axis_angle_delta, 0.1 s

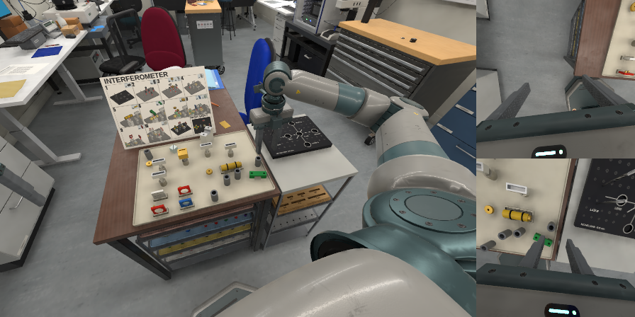R 491 -376 856, -1 0 -100, -20 -98 0, 52. L 562 330 937, 0 0 -100, -1 -100 0, 128. Camera 123 -40 1337, 58 -34 -74, -50 -86 0

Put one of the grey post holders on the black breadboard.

right position: 1.4 0.6 -2.0; rotation: -0.14 -0.23 -0.96 1.8; gripper: 4.9
left position: 0.0 0.0 0.0
